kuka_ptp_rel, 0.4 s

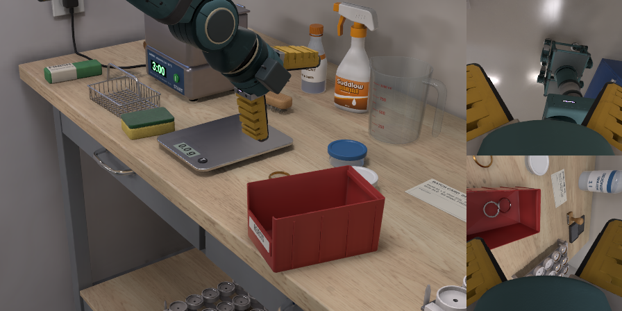R joints -42 45 -43 96 9 6 92, 707 -93 1138, 71 1 -71, 71 1 71, 87. L joints 0 9 4 100 -22 73 10, 484 256 1248, 0 0 -100, 0 -100 0, 87. Torso joints 180. Camera 78 -866 1551, 51 73 -45, 82 -57 0

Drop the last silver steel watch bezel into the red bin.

END
